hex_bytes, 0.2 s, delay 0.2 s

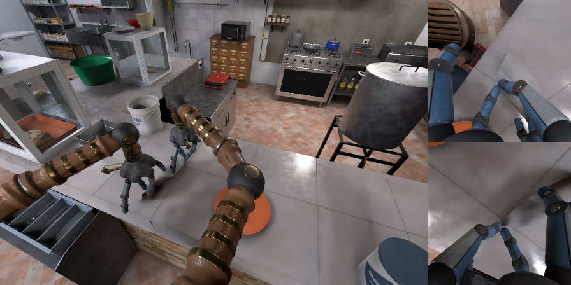R -142 662 684, 1 100 0, -89 0 45, 0, tips 0 -6 180, 116 0 177, 2 12 179, -123 0 175. L -292 664 490, 0 100 0, -89 0 45, 0, tips 0 9 180, 115 0 177, -2 -10 179, -115 0 177. Camera 771, 0 65 76, 100 1 0

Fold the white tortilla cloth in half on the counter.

8396D78DB800800802FFF80080080080080080080080080080080080082E6D88D9800800802FFF800800800800800800800800800800800800
